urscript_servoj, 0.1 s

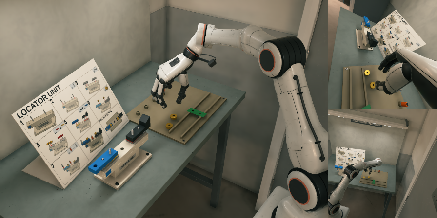R joints 26 32 77 16 83 -121, 681 -144 104, 2 0 -100, 54 84 1, 43, tips 22 34 176, 33 99 178, 9 99 178, -14 57 94, -30 56 85. Torso joints 455. Camera -33 748 882, 52 -62 -58, -76 -65 0
servoj([0.4456, 0.5658, 1.3404, 0.2825, 1.4521, -2.1151])
rq_move(174)
set_thumb([0.022, 0.034, 0.176])
set_index([0.033, 0.099, 0.178])
set_middle([0.009, 0.099, 0.178])
set_ring([-0.014, 0.057, 0.094])
set_little([-0.030, 0.056, 0.085])
set_torso([0.455])

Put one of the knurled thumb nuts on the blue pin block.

servoj([0.4601, 0.6844, 1.2345, 0.2120, 1.5635, -2.2744])
set_thumb([0.021, 0.034, 0.176])
set_index([0.033, 0.098, 0.178])
set_middle([0.009, 0.098, 0.178])
